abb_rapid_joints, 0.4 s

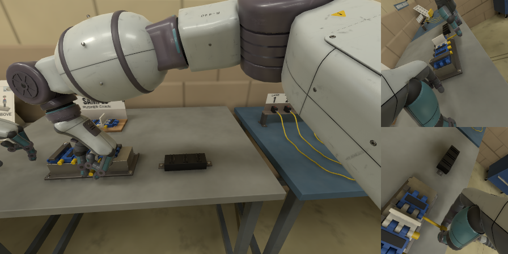R joints 149 -5 -106 85 119 -92 172, 620 263 913, -10 37 -92, -4 -93 -37, 0, tips 22 45 153, 24 73 155, 9 54 85. L joints 139 77 -100 83 126 -77 -69, 700 547 900, 1 1 -100, -32 95 1, 43, tips 21 -14 153, 21 -101 155, 9 -54 93. Torso joints 274. Base. Camera 270 -2 1249, 87 -2 -49, -3 -100 0
T_ROB_R: MoveAbsJ [149.2,-4.8,-105.6,84.6,119.0,-91.7,172.0], vmax, fine, tool0;
T_ROB_R: g_MoveTo 0.0;
T_ROB_R: Set_thumb [21.6,44.6,153.2];
T_ROB_R: Set_index [24.0,73.1,154.9];
T_ROB_R: Set_middle [9.0,54.3,84.5];
T_ROB_L: MoveAbsJ [138.6,77.3,-100.0,83.4,125.9,-76.9,-68.6], vmax, fine, tool0;
T_ROB_L: g_MoveTo 43.4;
T_ROB_L: Set_thumb [21.4,-13.8,153.2];
T_ROB_L: Set_index [21.5,-101.2,154.5];
T_ROB_L: Set_middle [8.7,-53.9,93.1];
Set_torso [274.3];
Set_base [0.0,0.0,0.0];

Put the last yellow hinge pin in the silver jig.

T_ROB_R: MoveAbsJ [146.4,-4.3,-102.8,83.5,115.1,-94.5,172.2], vmax, fine, tool0;
T_ROB_R: g_MoveTo 0.3;
T_ROB_R: Set_thumb [22.4,47.8,152.3];
T_ROB_R: Set_index [24.4,69.6,153.8];
T_ROB_R: Set_middle [9.0,54.4,84.1];
T_ROB_L: Set_thumb [21.4,-13.2,153.2];
T_ROB_L: Set_index [21.4,-101.3,154.5];
T_ROB_L: Set_middle [8.7,-54.0,93.2];
